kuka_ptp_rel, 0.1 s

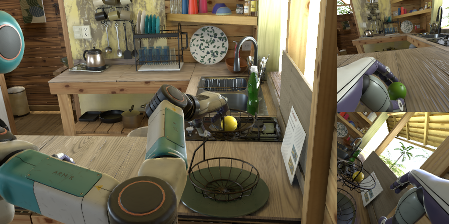R joints 72 67 -63 123 36 -54 57, 571 -223 386, 52 9 -85, 84 14 53, 63, tips 15 8 122, 24 87 123, 6 87 123, -8 31 78, -18 33 70. L joints -27 13 23 115 0 -35 65, 374 429 29, 60 -12 -79, -48 -85 -23, 32, tips 15 -21 122, 24 -68 123, 6 -69 123, -8 -30 72, -17 -31 63. Torso joints 564. Camera -30 -884 757, 53 77 -35, 81 -58 -6

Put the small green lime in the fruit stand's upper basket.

R: PTP_REL {A1 0.00, A2 0.04, A3 0.01, A4 0.05, A5 0.00, A6 0.00, A7 0.02}
R: GRIP(63.3)
L: PTP_REL {A1 -0.36, A2 0.33, A3 0.31, A4 1.78, A5 0.52, A6 -1.57, A7 -0.02}
L: GRIP(17.3)
